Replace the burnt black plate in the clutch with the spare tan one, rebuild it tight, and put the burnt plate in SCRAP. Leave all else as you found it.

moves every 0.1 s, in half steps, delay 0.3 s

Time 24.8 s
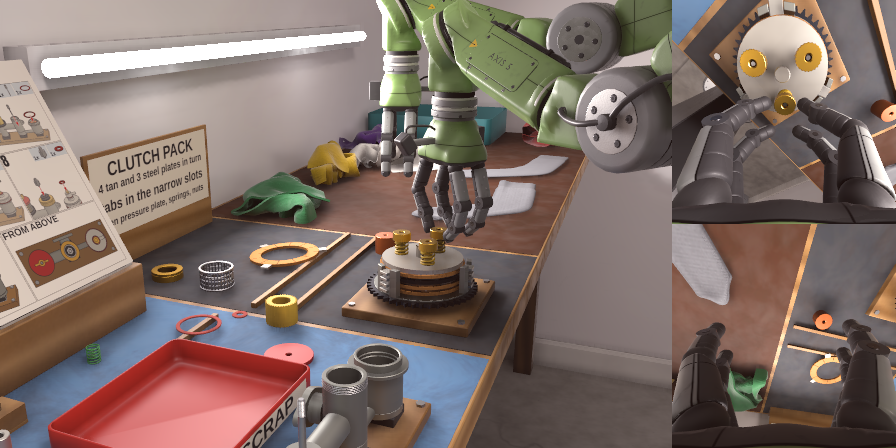C517 R529561548499600500485500401126t518426647i518574647m482574647r482426647e591509502 L540570480500600500461500592028t518522646i518478647m482481646r482519646e574523413

L500498488500566500500t500496500i500504500
L501498496500512500500t500496499i500508497m500507498r500494498
Re500498500 L503500507500448500500t500490496i500517493m500514494r500487494e497504510
L502500512500404500500t500484493i500524488m500521489r500480490
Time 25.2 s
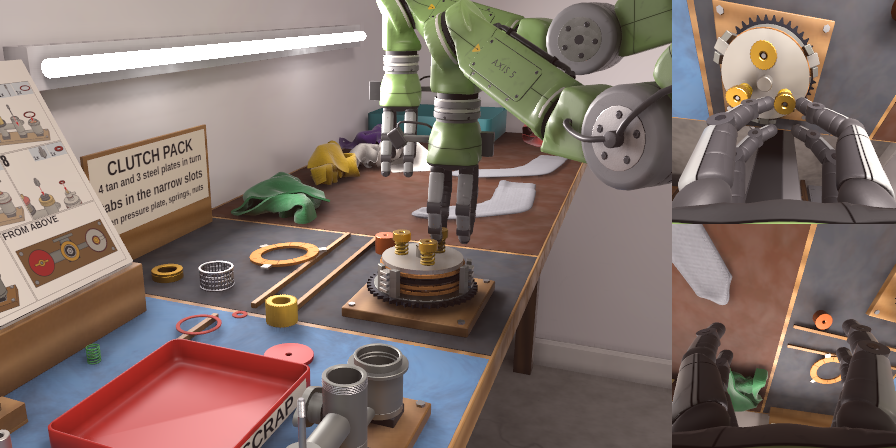C517 R529561548499600500485500401126t518426647i518574647m482574647r482426647e591509502 L541570477500600500536500593021t518519647i518482647m482485647r482516646e575527411

L502498516500386500500i500523490m500516492r500485493
L498498516500382500500t500484494i500524490m500513494r500487495
L494498515500380500500
L490498513500382500500
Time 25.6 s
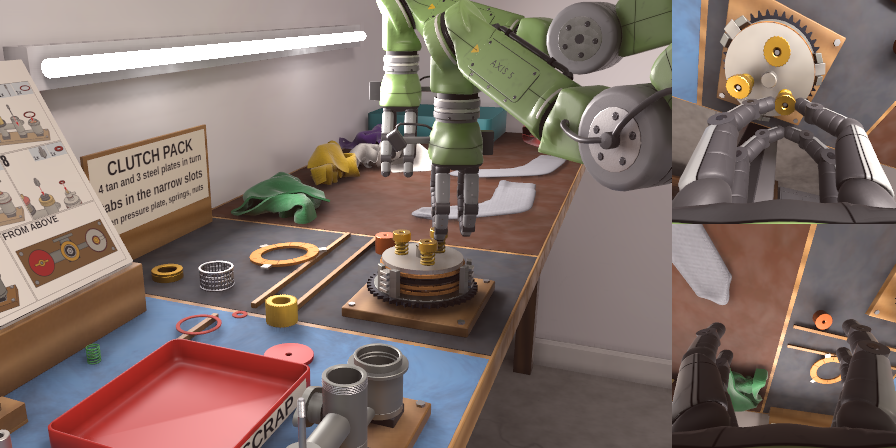C517 R529561548499600500485500401126t518426647i518574647m482574647r482426647e591509502 L541570479500600500496500600018t518518646i518484646m482495642r482506642e574527412

L486498510500382500500
L485498506500382502500
L484498502500382502500t501486494i500523490m500512494r500489495
L484498498502382502500e493488503
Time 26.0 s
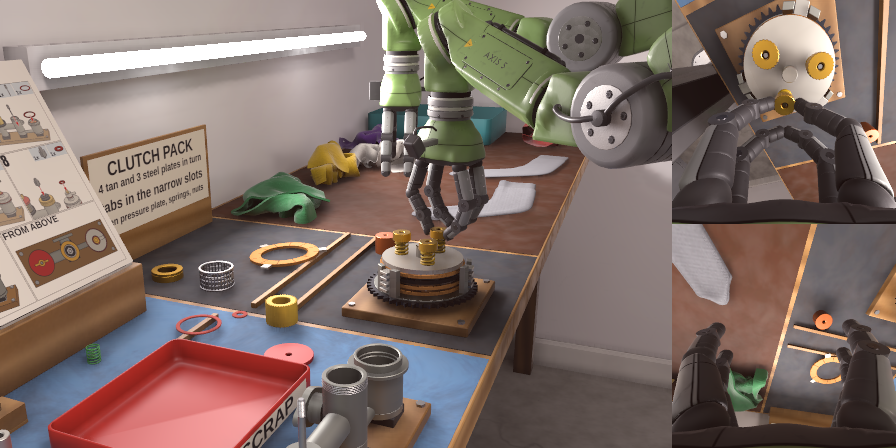C517 R529561548499600500485500401126t518426647i518574647m482574647r482426647e591508502 L539570482501600499422501563017t518517646i518484647m482495643r482506643e573522414

L482498495502382500500t501487494i500522490m500510495r500490495e494490501
L485498492500398500500t500492497i500513495m500506497r500494497e494492501
L491498493500436500500t500499500i500503500m500501500r500499500e496494499
L497498495500470500500t500501500i500499500m500499500r500501500e500498500
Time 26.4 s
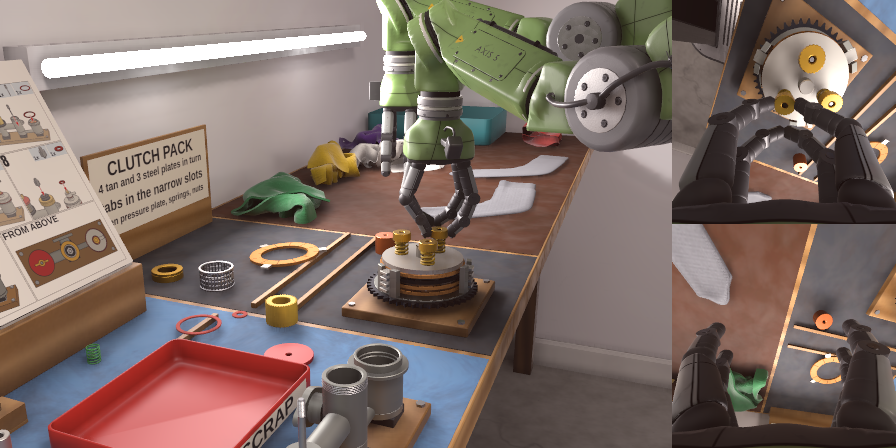C517 R529561548499600500485500401126t518426647i518574647m482574647r482426647e591508502 L536570483500600500401500483018t518517646i518483647m482495643r482506643e572519416

L501498496t500502500i500499500m500499500r500501500
Lt500502500i500499500m500498500r500502500
Lt500502500i500498500m500498500r500502500
Lt500503500i500497499m500491501r500509501
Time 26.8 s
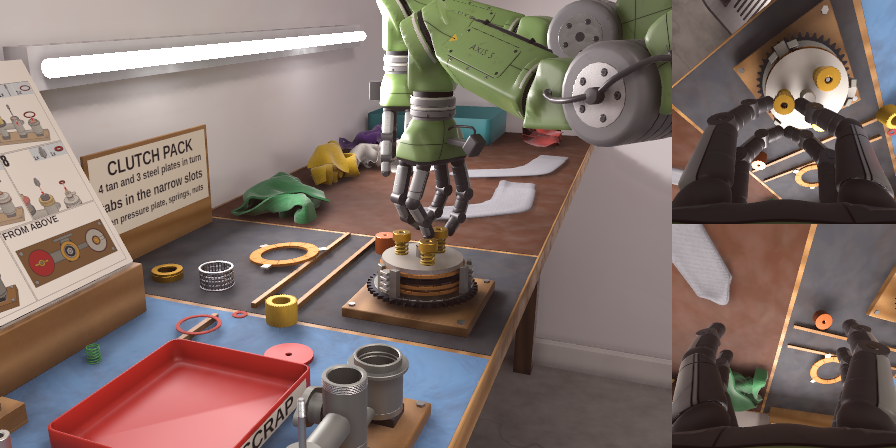C517 R529561548499600500485500401126t518426647i518574647m482574647r482426647e591508502 L534570482501600500417500445021t518518647i518481647m482493644r482508644e571518416

L502500498500502502500t500502500i500497499m500489502r500510502
L508498501500538500500i500498499m500489502r500510502
L514498502500584500500m500493502
L518498501500610500500m500496501r500504501
L518500499500616500500
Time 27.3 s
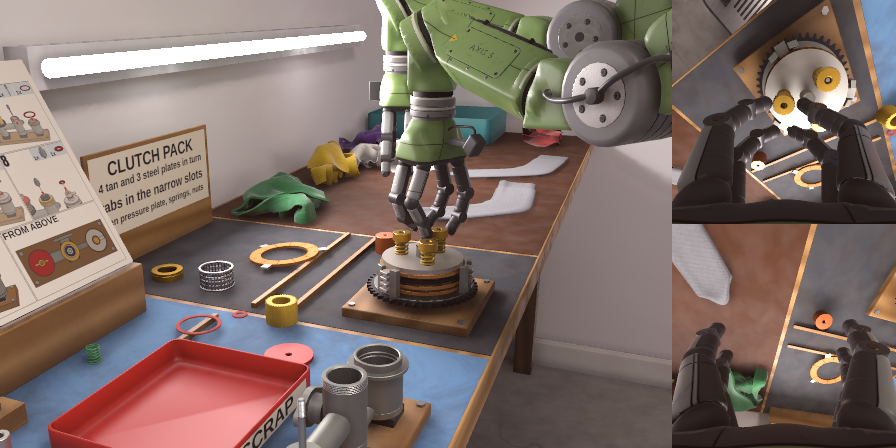C517 R529561548499600500485500401126t518426647i518574647m482574647r482426647e591508502 L534570482500600500416500445027t518522647i518478647m482486645r482515644e571518416

L519498497502618500500
L517500492502618500500
L516500486500618500500m500499500
L514498484500618500500
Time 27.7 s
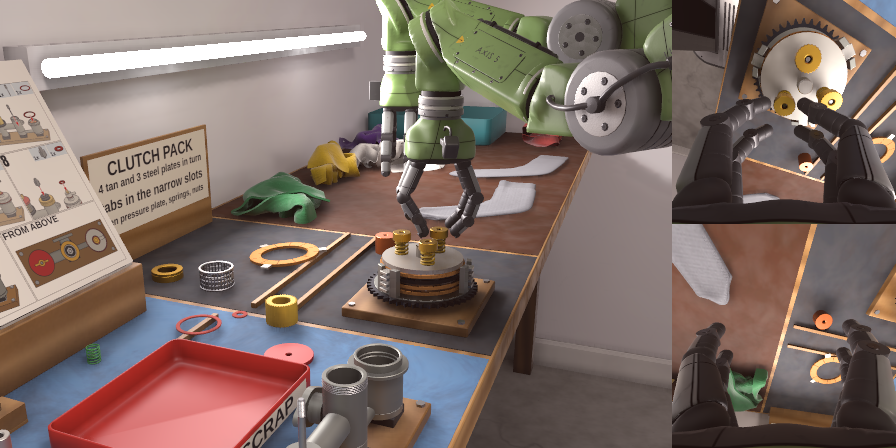C517 R529561548499600500485500401126t518426647i518574647m482574647r482426647e591508502 L537570483500600499401500511028t518522647i518478646m482479646r482521646e572520416

L510498483500618500500
L507500481500618500500t500498500i500501500m500501500r500499500
L503500480500616500500t500495500i500504500m500504500r500496500
L501500480500614500500
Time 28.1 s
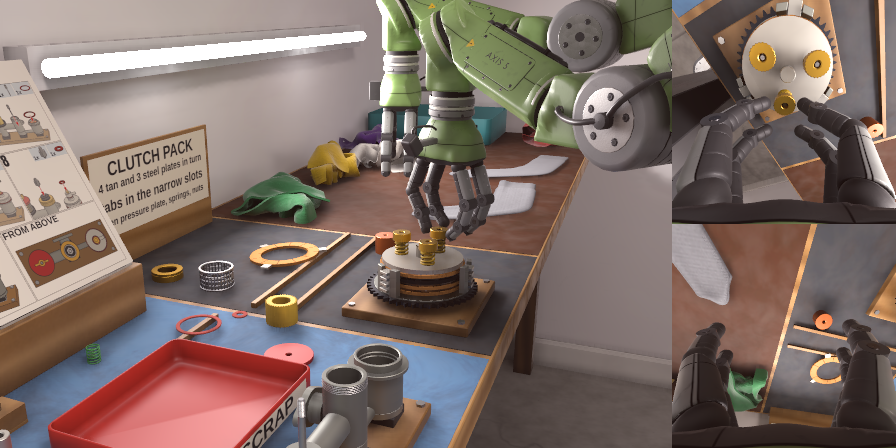C517 R529561548499600500485500401126t518426647i518574647m482574647r482426647e591508502 L540570481500600500443500582028t518522647i518477646m482478646r482521646e574523413

L500498486500584500500t500498500i500504500m500504500r500496500
L499498492500544500500t500501499i500504500m500504500r500496500
L502498500500480500500i500501500m500504500e497504506
L503500508500422500500t500493498i500507498m500506498r500494498
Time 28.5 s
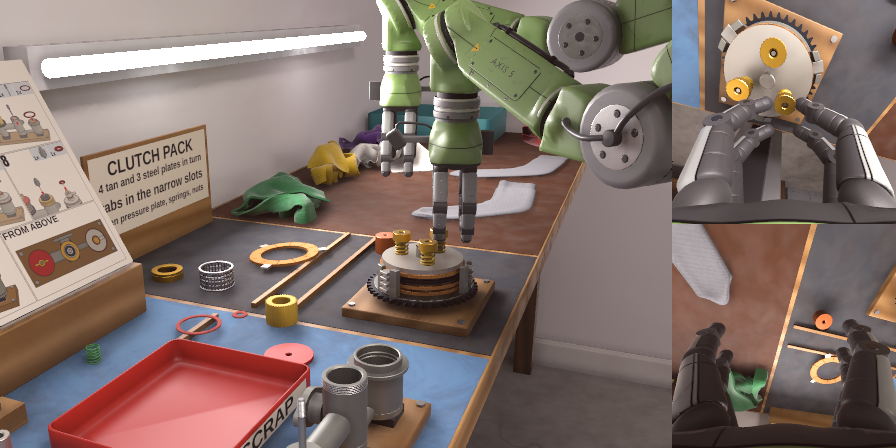C517 R529561548499600500485500401126t518426647i518574647m482574647r482426647e591508502 L541570477500600500531500595022t518519647i518481646m482481646r482518646e575527411

L502500514500390500500t500486496i500515494m500513494r500487494
L500498516500382500500t500482494i500522490m500519491r500481491
L496498516500382500500m500515493
L492498513500382500500t500483493i500523490
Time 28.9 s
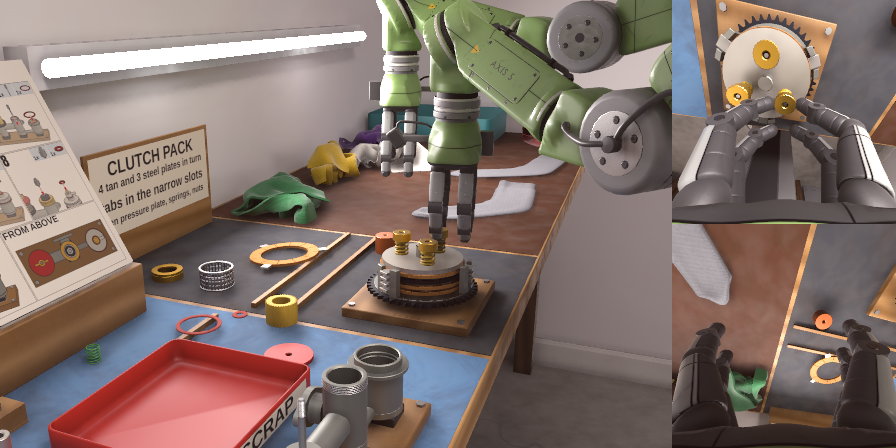C517 R529561548499600500485500401126t518426647i518574647m482574647r482426647e591508502 L541570478500600500517500599021t518519646i518482646m482486646r482514646e574528411

L490498511500382500500
L487498508500382500500
L485498504500382500500
L484498502500382500500
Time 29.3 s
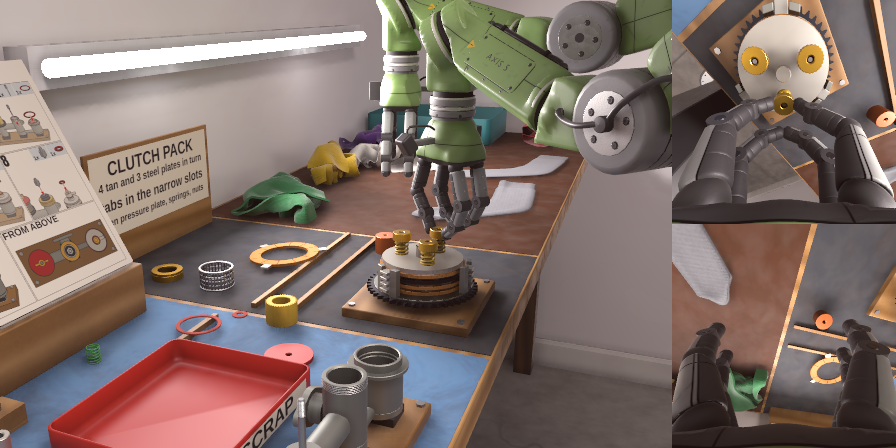C517 R529561548499600500485500401126t518426647i518574647m482574647r482426647e591508502 L540570481500600500437500578017t518516646i518483646m482494642r482505642e573523414

L484498498500382502500
L485498494500384502500t501487495i500520492m500509496r500491496
L489498492500414500500t500494498i500509497m500504498r500496498e496494499
L495498495500456500500t500501500i500499500m500499500r500501500
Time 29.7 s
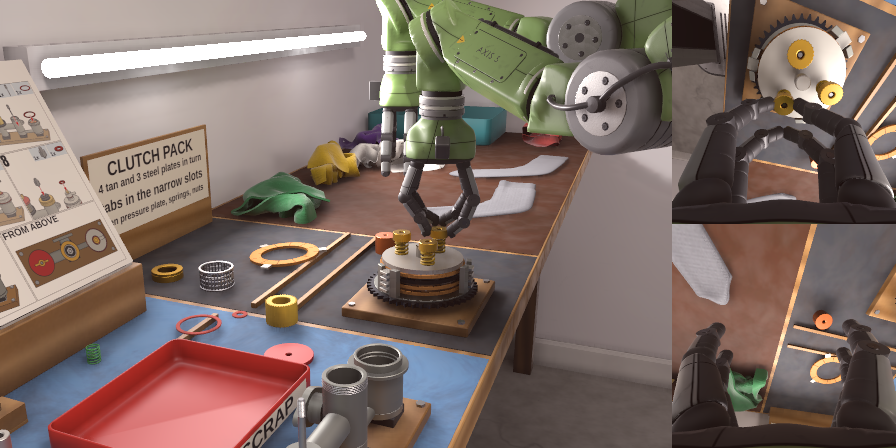C517 R529561548499600500485500401126t518426647i518574647m482574647r482426647e591508502 L536570483501600500400501505017t518516646i518483646m482494642r482505642e572519416

L504498499500522500500
L514498502502578500500t500502500i500499500m500498500r500502500
L518500503502610500500t500502500i500499500m500498500r500502500
L520500499500618500500t500503500i500497500m500497500r500503500
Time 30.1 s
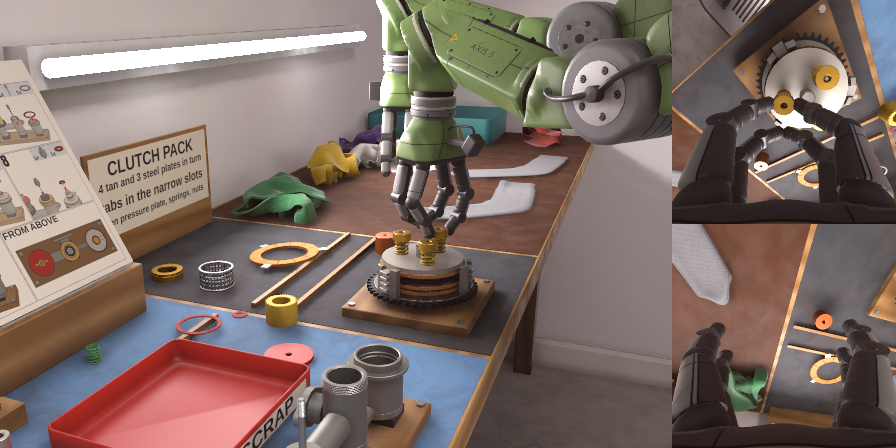C517 R529561548499600500485500401126t518426647i518574647m482574647r482426647e591509502 L534570482500600499415500447019t518517646i518482646m482493642r482506642e571517416

L519500495500618500500t500503499
L520500491500618500500t500501499i500499499m500495501r500506501
L516500488500618500500t500501500i500500499m500492503r500508503
L514498486500618500500i500501500m500491503r500509503
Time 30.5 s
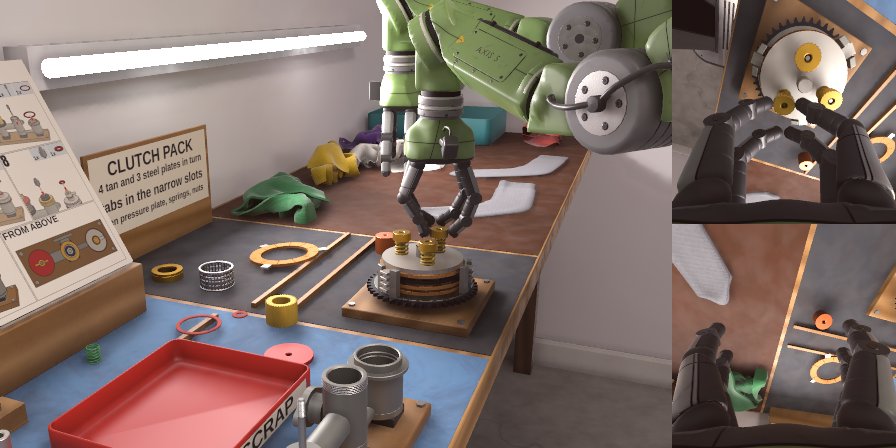C517 R529561548499600500485500401126t518426647i518574647m482574647r482426647e591508502 L537570483500600500401500511025t518520647i518479647m482491642r482509642e572520416

L510498483500618500500i500500501m500493503r500507503
L507500481500618500500m500498502r500502502
L503500480500618500500t500496500i500504500m500503501r500498501
L501498480500614500500i500505500r500496500
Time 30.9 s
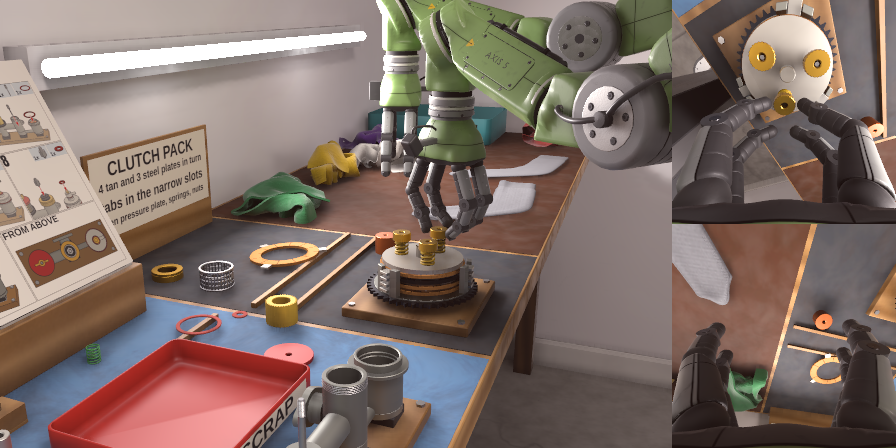C517 R529561548499600500485500401126t518426647i518574647m482574647r482426647e591508502 L540570481500600500443500582028t518522646i518478646m482483645r482517645e574523414

L498498484500584500500t500496500i500505500m500504500r500496500
L499500490500546500500t500499500i500505500
L501500496500518500500t500495498i500507497m500507497r500494497
Lt500489496i500515494m500515494r500486494
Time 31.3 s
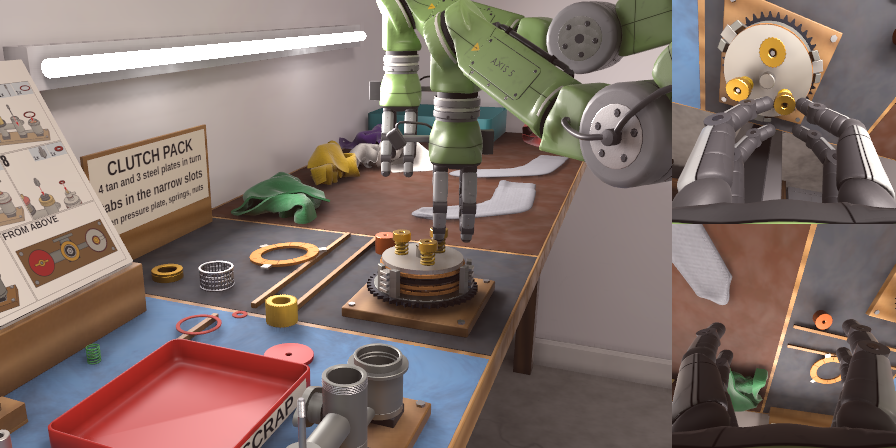C517 R529561548499600500485500401126t518426647i518574647m482574647r482426647e591508502 L541570478500600500523500597022t518519646i518481647m482483647r482517646e575527411

Lt500484493i500522489m500521490r500480490
Lt500485494i500522490m500515493r500485493
L500498498500496500500t500484494i500523490m500512494r500488495
L501498504500462500500e497500506
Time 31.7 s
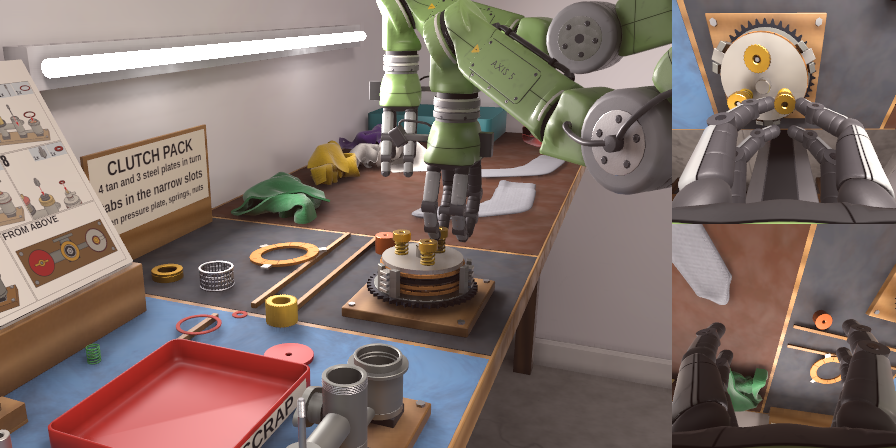C517 R529561548499600500485500401126t518426647i518574647m482574647r482426647e591508502 L540570477500600500543500590019t518518646i518483646m482491644r482510644e575528410

L505498511500418500500
L502498514500390500500
L500498516500382500500
L496498516500382502500
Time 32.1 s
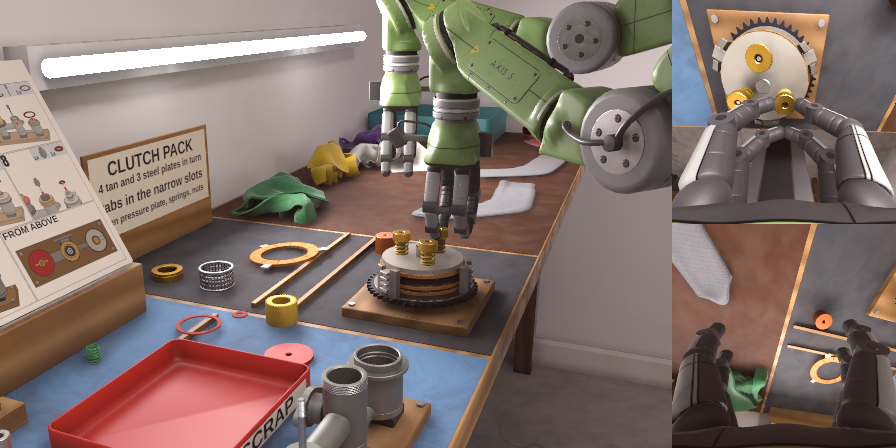C517 R529561548499600500485500401126t518426647i518574647m482574647r482426647e591509502 L540570477500600500534500594018t518517646i518484646m482495642r482506642e575528411

L492498513500382502500
L488498510500382500500
L487498508502382500500
L485498504500382500500
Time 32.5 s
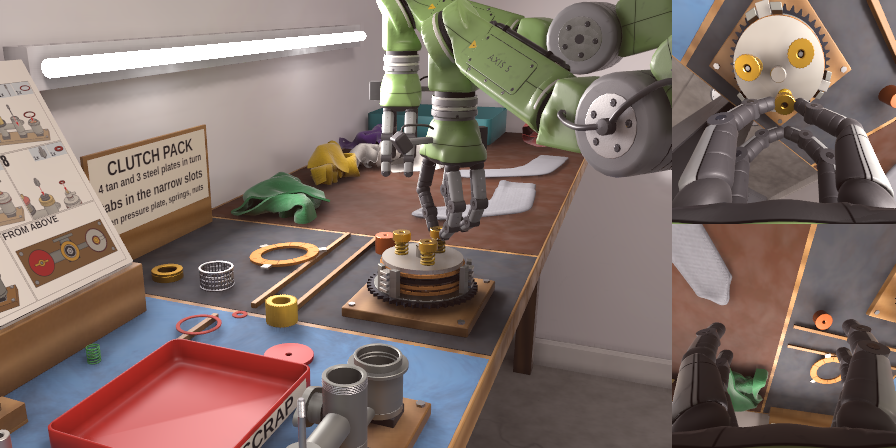C517 R529561548499600500485500401126t518426647i518574647m482574647r482426647e591509502 L540570481500600499455501589017t518517646i518483646m482495643r482506643e574524413

L484498500500382500500
L482498497500382500500
L483498493500386502500t501487495i500520492m500510495r500490495
L489498492500416502500t500495498i500509497m500504498r500496498
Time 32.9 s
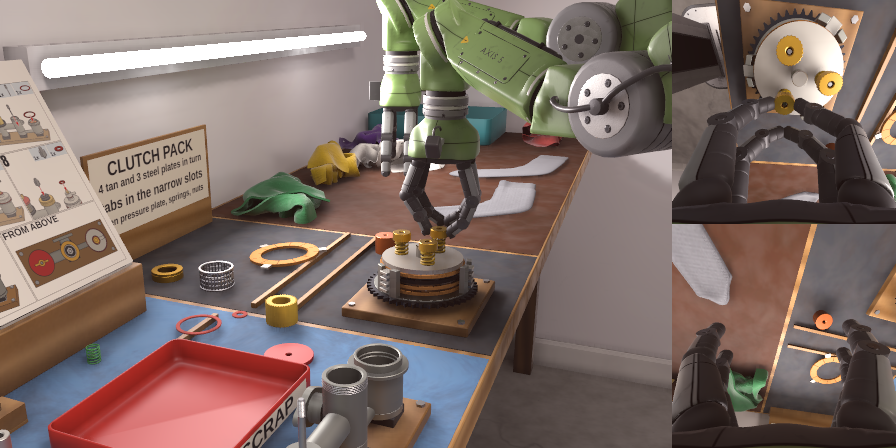C517 R529561548499600500485500401126t518426647i518574647m482574647r482426647e591509502 L537570483500600500403501525017t518517646i518483646m482495643r482506643e572519415

L495498493500456500500t500501500i500501500m500499500r500501500
L504498499500520500500t500501500i500499500
L512498502500578500500t500502500i500499500m500499500r500502500
L518500501500610500500t500502500i500499499m500498500r500502500
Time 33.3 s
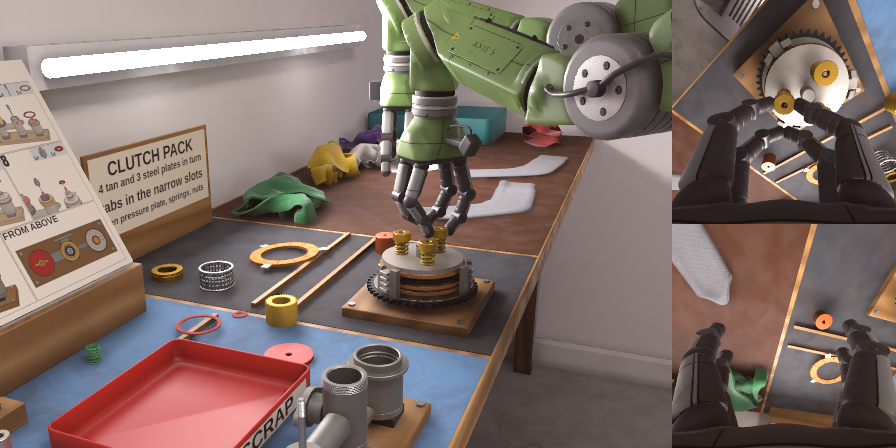C517 R529561548499600500485500401126t518426647i518574647m482574647r482426647e591509502 L534570483500600500413500452018t518517646i518483647m482494643r482506643e571516416

L520500499500618500500t500504500i500498499m500497500r500503500
L521500495502620500500t500503500i500498499
L519498493502618500500t500501500m500492501r500507501
L516500486500618500500i500499500m500491502r500509502
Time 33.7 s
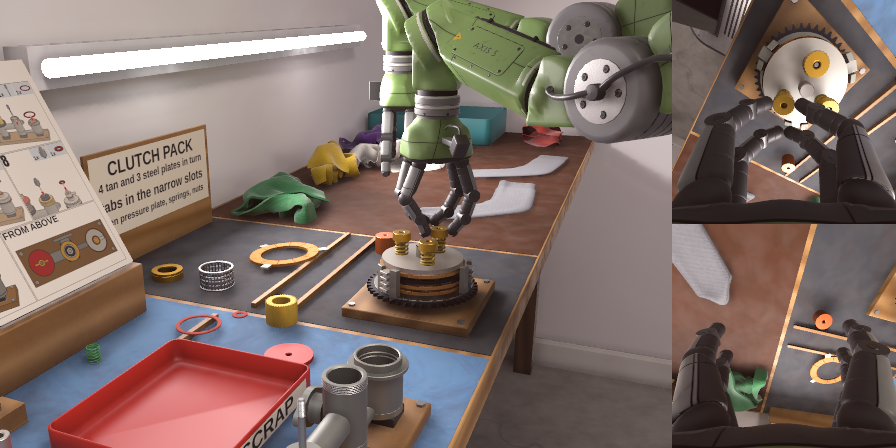C517 R529561548499600500485500401126t518426647i518574647m482574647r482426647e591509502 L536570483500600499401500490024t518520646i518480647m482492643r482508643e572517416

L514498486500618500500m500491503r500509503
L510498483500618500500m500494502
L507498481500616500500t501499501m500498502r500502502
L503500480500616500500t501496501i500504501m500503501r500497501
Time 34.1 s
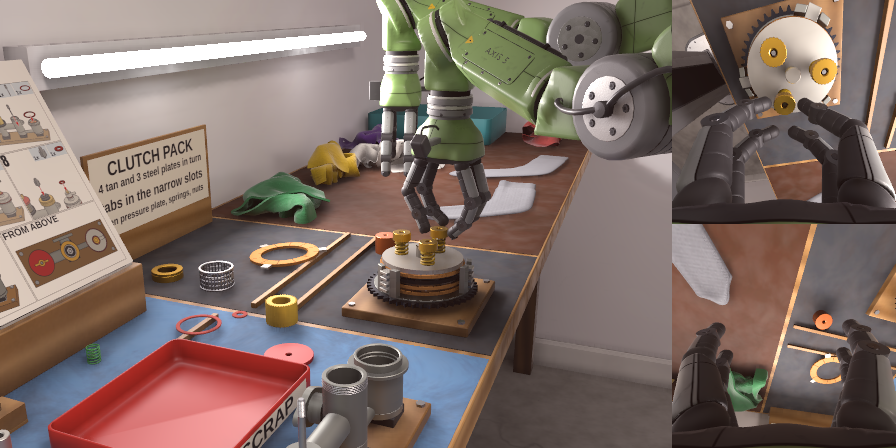C517 R529561548499600500485500401126t518426647i518574647m482574647r482426647e591509502 L540570481500600500435500576028t518522646i518478646m482484644r482516644e574522413

L501500480500616500500t500495500
L498500486500586500500t500494499i500504500m500505500r500495500
L499500492500544500500t500498499i500501499m500501499r500499499
L502500500500478500500t500493497i500509497m500508497r500492497
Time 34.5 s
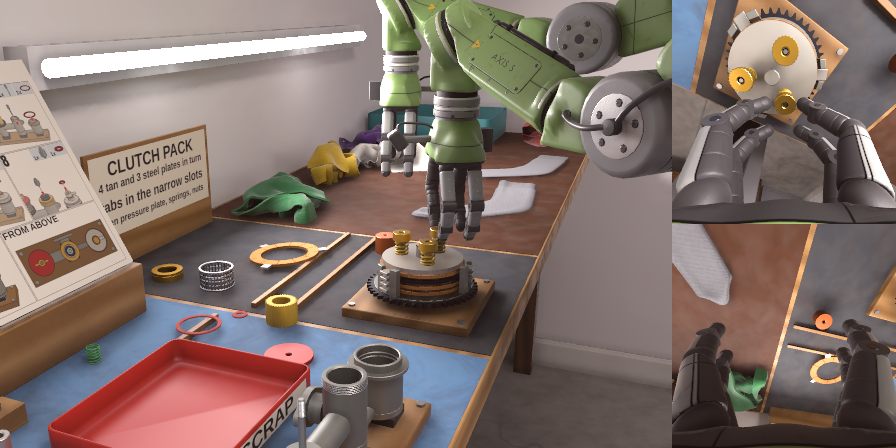C517 R529561548499600500485500401126t518426647i518574647m482574647r482426647e591509502 L541570478500600500503500600026t518520647i518479646m482481647r482519647e575525411

L503498508500422500500t500487495i500518493m500516493r500484493
L502498514500390500500t500483493i500523490m500521491r500480491
L500498516500382500500m500515493
L496498514500382500500t500483493i500523490
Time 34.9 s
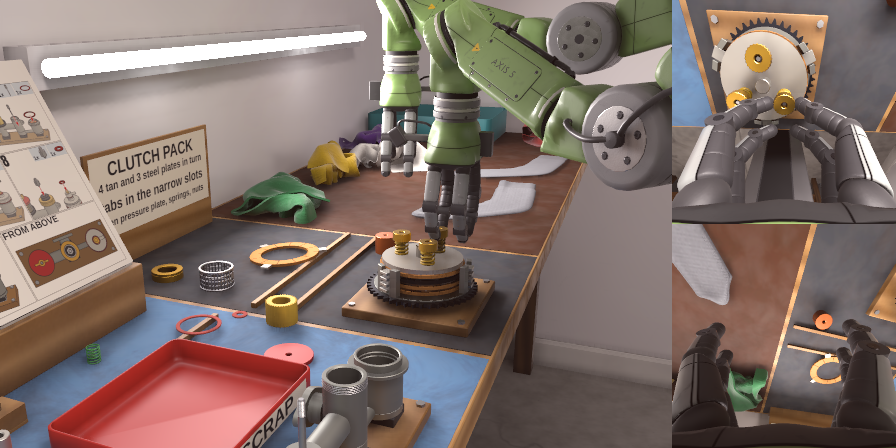C517 R529561548499600500485500401126t518426647i518574647m482574647r482426647e591509502 L541570477500600500534500594020t519518647i518481646m482486646r482514646e575526410

L492498513500382500500
L488498510500382500500
L487498508500382500500
L485498504500382502500
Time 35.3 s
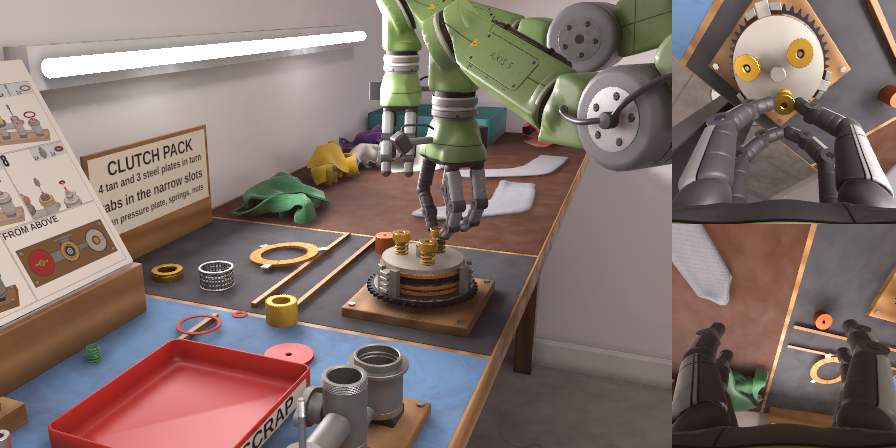C517 R529561548499600500485500401126t518426647i518574647m482574647r482426647e591509502 L540570481500600500455500589017t518517646i518483646m482495642r482506642e574522413

L484498500500382502500
L484498498500382500500
L485498494500384500500t500486494i500519492m500510495r500490495
L489498492500414500500t500494498i500508497m500504498r500496498
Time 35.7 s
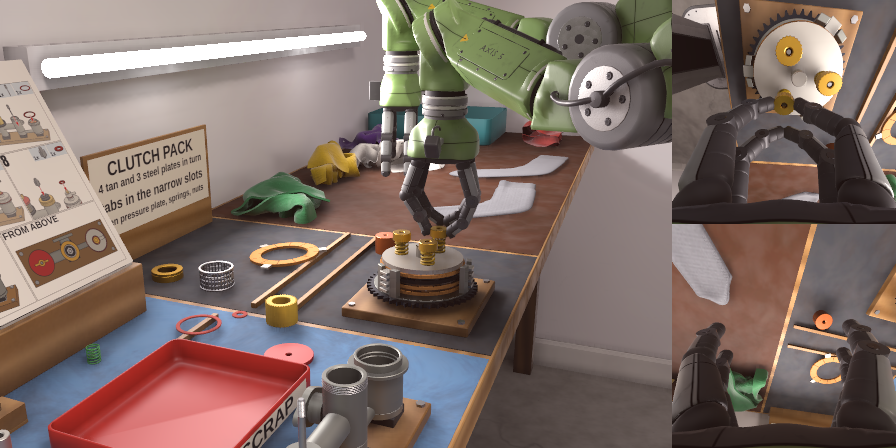C517 R529561548499600500485500401126t518426647i518574647m482574647r482426647e591509502 L537570483500600499403500525017t518516646i518483646m482495642r482506642e572518415

L495498495502454500500t500501500i500499500m500499500r500501500
L499498496502484500500t500501500
L500498498500496500500t500502500i500499500m500499500r500501500
L502498498t500502500i500499500m500498500r500502500
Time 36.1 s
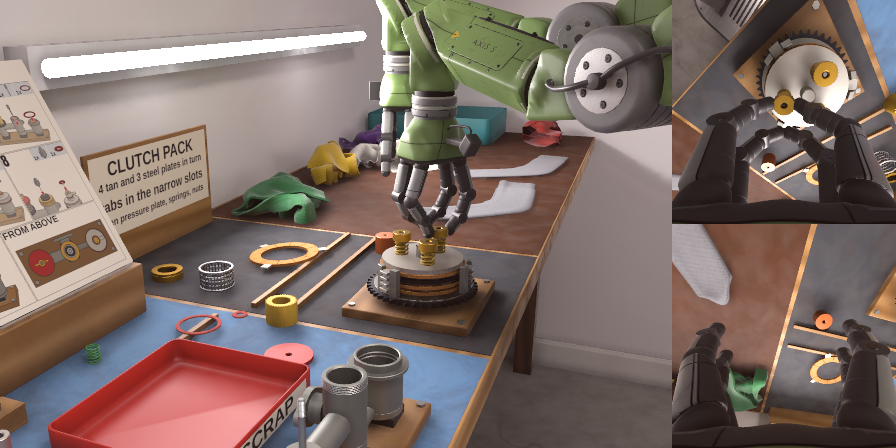C517 R529561548499600500485500401126t518426647i518574647m482574647r482426647e591509502 L534570482501600499413500451018t518517646i518483646m482495642r482506642e571514416

Lt500504500i500497500m500496500r500504500
Lt500503500
L504498499500518500500i500498500m500492502r500508502
L510498501500560500500m500491503r500509503
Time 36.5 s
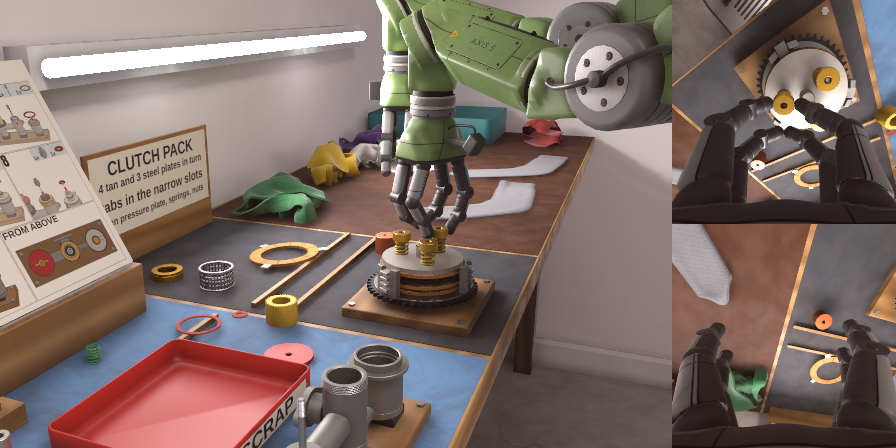C517 R529561548499600500485500401126t518426647i518574647m482574647r482426647e591509502 L534570482501600500417500445023t518519647i518480646m482493643r482508643e571514415

L516498502502598500500m500491503r500508503
L518500501500616500500m500494502r500505502
L521500497500618500500m500496501r500503501
L519500493500618500500
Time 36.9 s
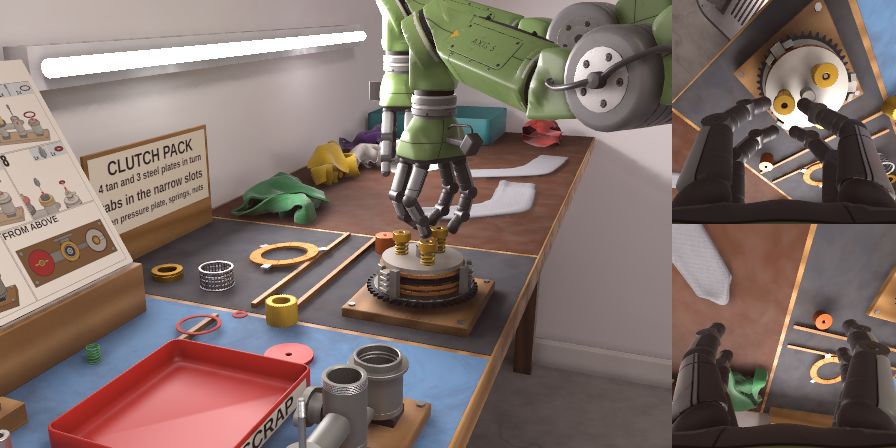C517 R529561548499600500485500401126t518426647i518574647m482574647r482426647e591509502 L535569483501600500408500461028t518522647i518478646m482485644r482516644e571514416

L518500488500618500500
L514498486500618500500r500501500
L512498484500616500500
L509500481500618500500
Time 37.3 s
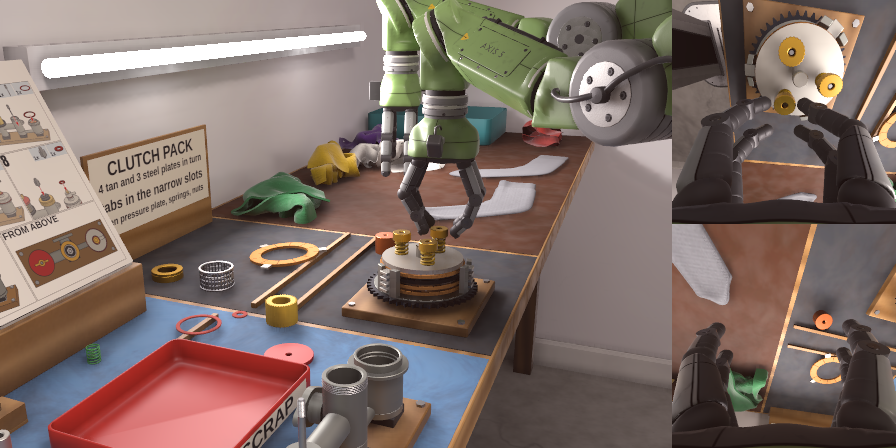C517 R529561548499600500485500401126t518426647i518574647m482574647r482426647e591509502 L538570483500600499409500542028t518522647i518478646m482479646r482521646e573518415

L505500480500618500500t501495500i500504500m500504500r500496500
L501500480500618500500i500505500
L500500484500602500500t500495500m500504500r500496500
L500500488500564498500t500500499i500505500m500504500r500496500
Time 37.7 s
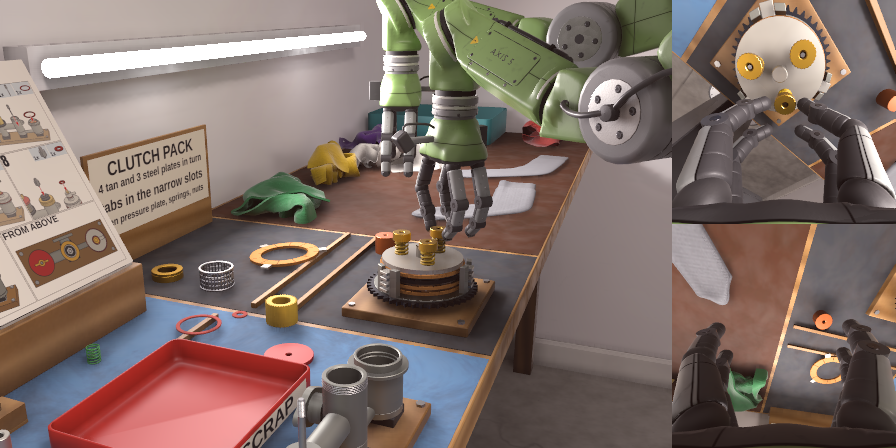C517 R529561548499600500485500401126t518426647i518574647m482574647r482426647e591509502 L541570479499600499482500598028t518522647i518478646m482479646r482521646e575523411

L501498496500512500500t500495498i500506498m500505498r500494498
Re500498500 L501498506500450500500t500488496i500515494m500513495r500487495e497512510
L504498513500404500500t500482493i500522490m500520491r500481491
L502498516500384500500
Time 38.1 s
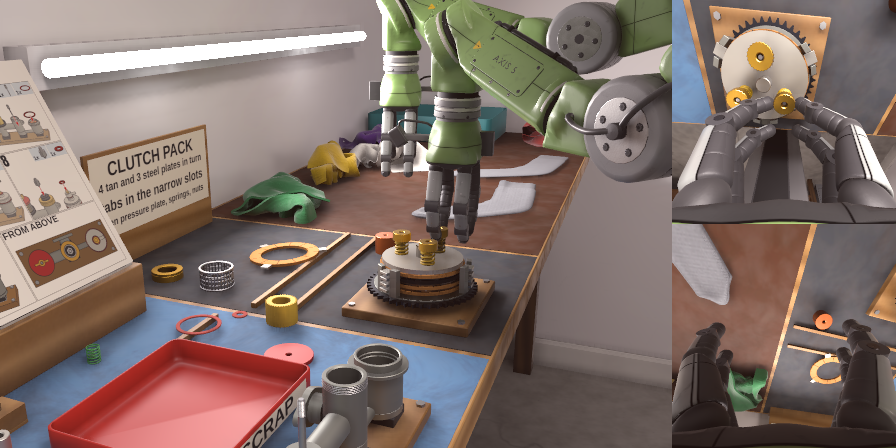C517 R529561548499600500485500401126t518426647i518574647m482574647r482426647e591509502 L540570477500600500540500592021t519519647i518482647m482484646r482516646e575526410

L498498516500380500500t500483493i500523490r500489495
L494498513500382500500
L490498511500382500500
L489498508500382502500
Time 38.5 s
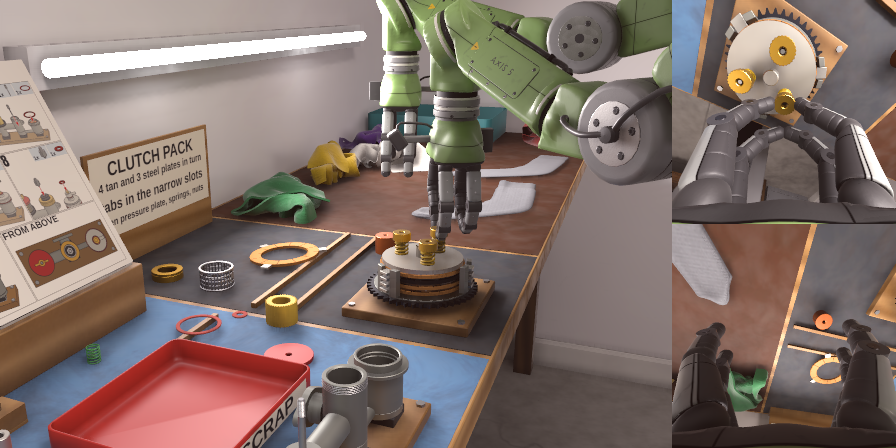C517 R529561548499600500485500401126t518426647i518574647m482574647r482426647e591508502 L541570479500600500485500599018t518517646i518483646m482494642r482506642e574525412

L485498506500382502500
L484498502502382500500
L484498498502382500500e493486505
L484498496500382500500e493490503
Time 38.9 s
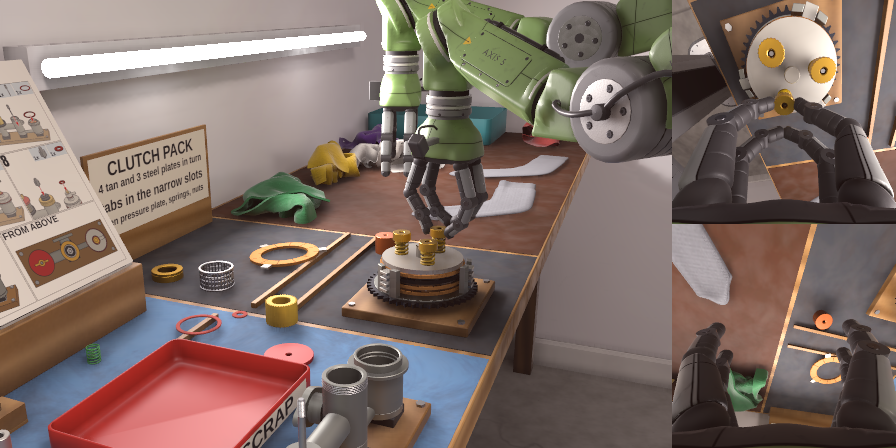C517 R529561548499600500485500401126t518426647i518574647m482574647r482426647e591508502 L539570482500600499416501554017t518517646i518483646m482494642r482506642e573521415

L487498494500398500500t500490496i500515494m500506497r500494497
L493498493500434500500t500498500i500503500m500501500r500499500
L501498496500488500500t500501500i500499500m500499500r500501500
L508498501500552500500t500501500i500499500m500499500r500501500
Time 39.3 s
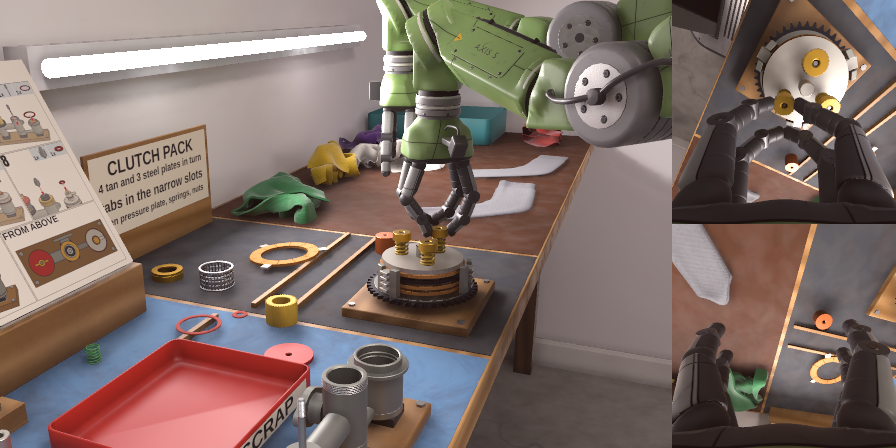C517 R529561548499600500485500401126t518426647i518574647m482574647r482426647e591508502 L535570483500600500404500473017t518516646i518483646m482494642r482506642e571518416

L516498502500596500500t500502500i500499500m500498500r500502500
L518498501500616500500t500502500i500498500m500498500r500502500
L521500497500618500500t500503499i500497499m500497500r500503500
L519500493502618500500i500499499m500496500r500505500
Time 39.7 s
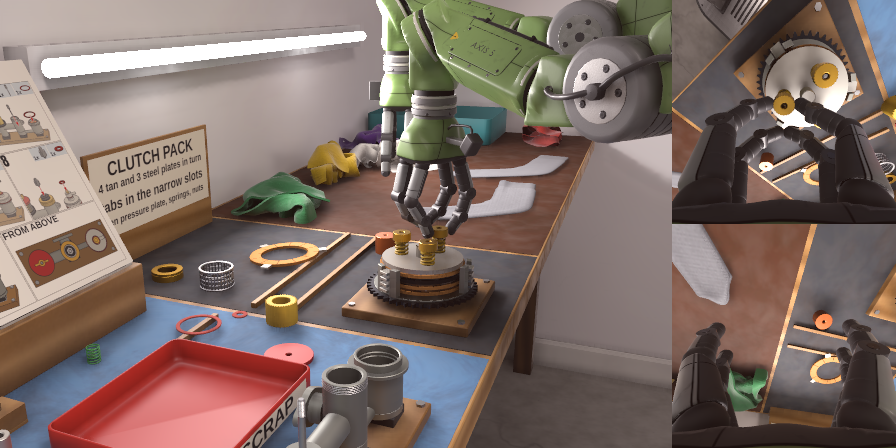C517 R529561548499600500485500401126t518426647i518574647m482574647r482426647e591508502 L535570483501600500405501470023t518519647i518480647m482493642r482508643e571518416

L518498490502618500500t500501500i500499500m500492502r500508502
L514498486500618500500m500491503r500509503
L512500484500618500500m500492503r500508503
L509500481500616500500m500494502
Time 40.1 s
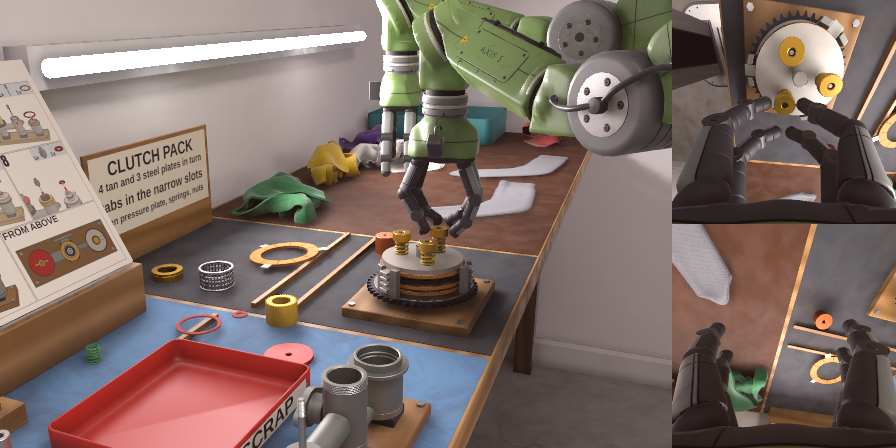C517 R529561548499600500485500401126t518426647i518574647m482574647r482426647e591508502 L538570483500600500409500542027t518522646i518478646m482490642r482511642e573520415

L505500480500618500500t500496500i500504500m500502501r500498501
L501498480500618500500t500495500i500505500m500503501r500497501
L501498482500602500500t500495500i500505500
L500500488500566500500t500499500i500502500m500501500
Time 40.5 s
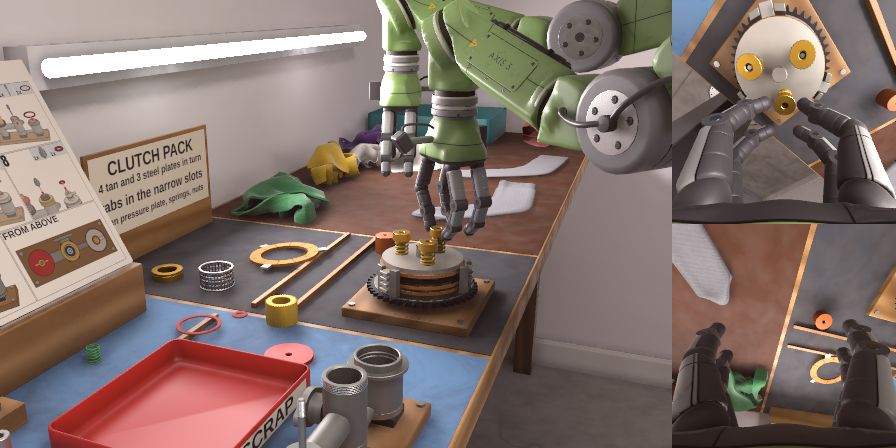C517 R529561548499600500485500401126t518426647i518574647m482574647r482426647e591508502 L541570480500600500471500596028t518522646i518478647m482480646r482520646e574524412

Re500498500 L499500494500530500500t500494497i500508497m500507497r500493497e498512502
Lt500488495i500516493m500515493r500485493
L500498498500502500500t500483493i500523490m500521491r500479491
Lm500515493r500485493
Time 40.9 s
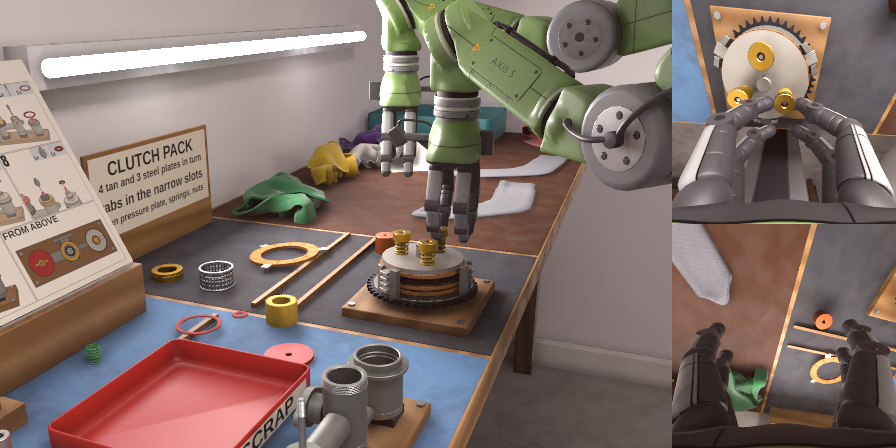C517 R529561548499600500485500401126t518426647i518574647m482574647r482426647e591508502 L541569477500600500539500592021t518519647i518482647m482483647r482517647e575527411

Lm500511496r500489496
Li500522490
L502498498500496500500
L504498503500462500500
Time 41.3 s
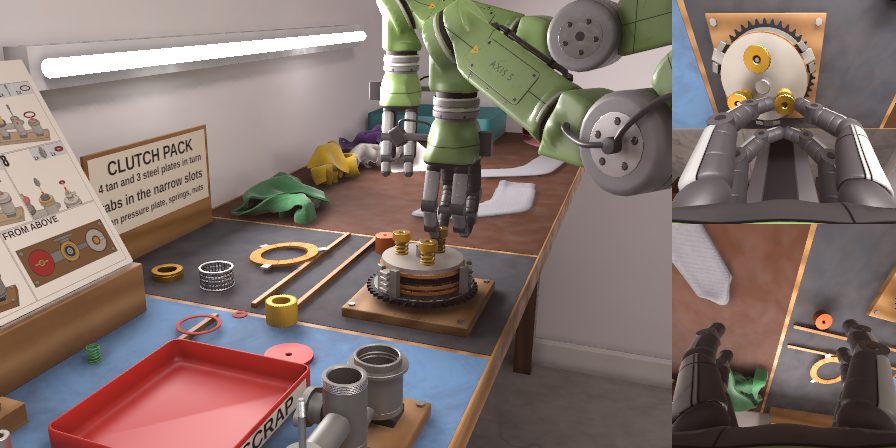C517 R529561548499600500485500401126t518426647i518574647m482574647r482426647e591508502 L540570477500600500543500590018t518517646i518483646m482494642r482506642e575528411

L505498511500418502500
L502498514500390502500
L500498516502382500500
L496496514502382500500
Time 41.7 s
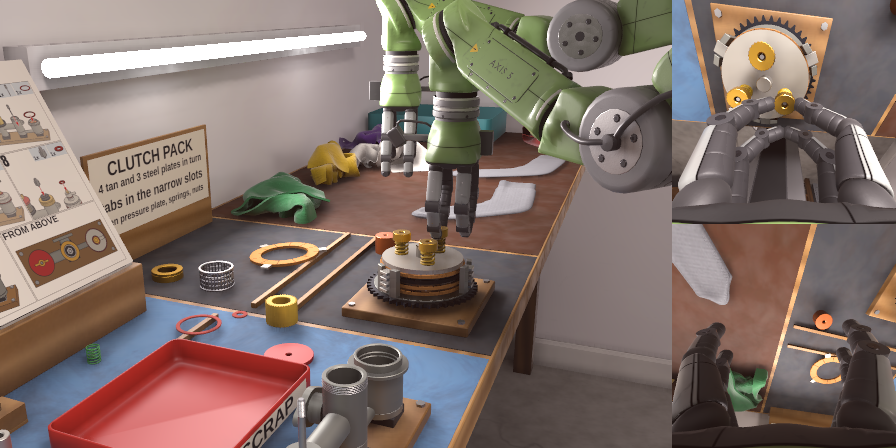C517 R529561548499600500485500401126t518426647i518574647m482574647r482426647e591508502 L541570477500600500526500596018t518517646i518484646m482494643r482506643e574527411

L492496513500382500500
L488498510500382500500
L487496508500382502500
L485496504500382502500e493484509
